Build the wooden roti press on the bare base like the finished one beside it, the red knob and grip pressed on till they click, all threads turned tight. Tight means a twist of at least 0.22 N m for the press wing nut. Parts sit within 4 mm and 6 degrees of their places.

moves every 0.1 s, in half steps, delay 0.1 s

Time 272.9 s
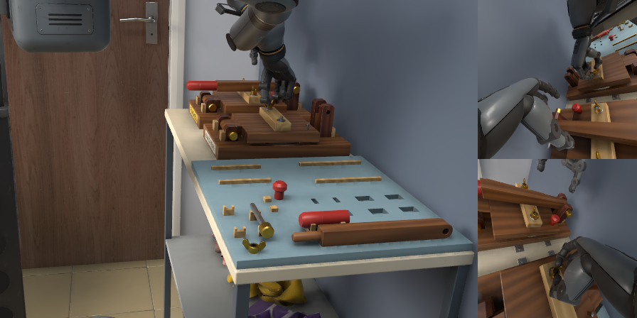C520 R523588593487598487567518571007t517530607i525563609m506543575r487540566e515507494 L524567646515598486428520566056t517503624i528405625m506456575r487459566e416511654

R495498497502618498500
R494498499502618498500e481524560
R492498499500620500500t502501500
R490500500500620500500
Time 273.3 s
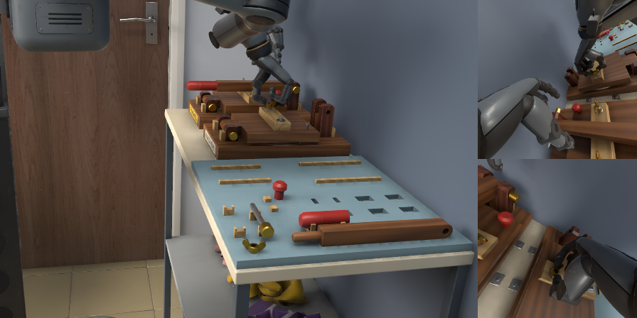C520 R522588593482598502598518493007t517529607i525563609m506543575r487540566e512513503 L524567646515598486428520566056t517503624i528405625m506456575r487459566e416511654

R489504498500618498500e464536565
R491506497498584498500e471522547
R494504499498536500500t500501501
hold
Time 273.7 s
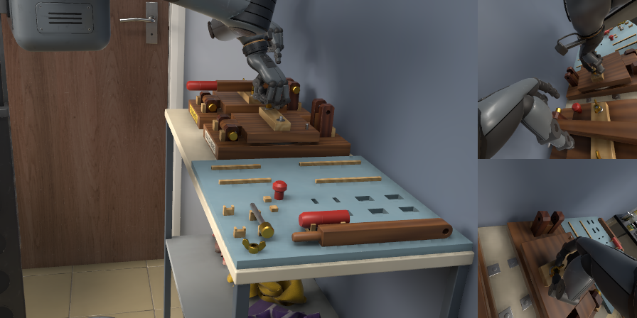C520 R521588593487598513570518431006t519530607i525562609m506543575r487540566e506520515 L524567646515598486428520566056t517503624i528405625m506456575r487459566e416511654

Rt499500500
hold
R502494500500464498500
R507488503500416500500
